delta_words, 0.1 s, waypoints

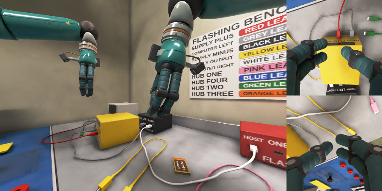R 27 31 220, -27 96 6, 16 11 -98, 4, tips 0 -11 146, 12 10 146, -12 10 147. L -206 -14 353, 3 100 -8, -44 9 89, 20, tips 0 19 145, 12 -18 146, -12 -18 146. Base. Head 36 0. Camera 186, 0 0 100, 100 0 0

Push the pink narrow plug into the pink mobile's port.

R right 9 down 10 near 32 tipaway 1 ccw 15 tipright 6 open 1t500500500i500501501m500500500 L up 1 open 1t500501500i500500500m500500500 B500500500 E500500
